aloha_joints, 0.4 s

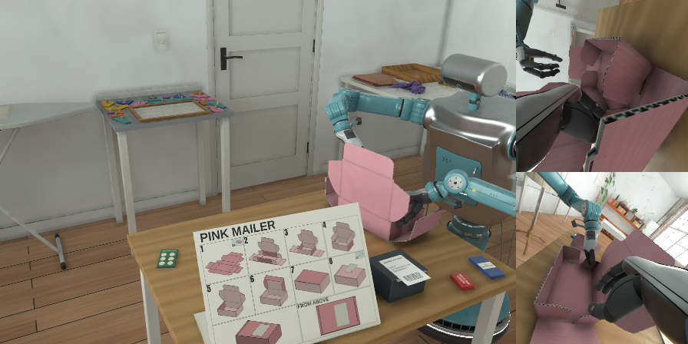R joints 114 45 -90 92 123 -56 -32, 572 -114 154, -4 19 -98, 30 94 17, 27, tips 16 27 124, 21 66 125, 4 71 125. L joints 78 48 -64 115 61 -51 -35, 594 119 56, 62 2 -79, -6 100 -1, 0, tips 15 -39 124, 21 -51 126, 4 -50 125. Torso joints 148. Base. Camera 1643 997 801, -47 -78 -41, -86 51 1
[1.370, 0.830, -1.119, 1.999, 1.069, -0.895, -0.613, 0.00, 0.015, -0.039, 0.124, 0.021, -0.051, 0.126, 0.004, -0.050, 0.125, 1.996, 0.791, -1.565, 1.600, 2.149, -0.984, -0.553, 0.28, 0.016, 0.027, 0.124, 0.021, 0.066, 0.125, 0.004, 0.071, 0.125, 0.148, 0.000, 0.000, 0.000]

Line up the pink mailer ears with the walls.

[1.368, 0.823, -1.128, 1.983, 1.078, -0.899, -0.622, 0.00, 0.020, -0.065, 0.111, 0.019, -0.029, 0.115, 0.004, -0.045, 0.122, 1.886, 1.045, -1.512, 1.587, 2.300, -0.946, -0.638, 0.35, 0.015, 0.022, 0.124, 0.021, 0.071, 0.126, 0.004, 0.071, 0.126, 0.148, 0.000, 0.000, 0.000]
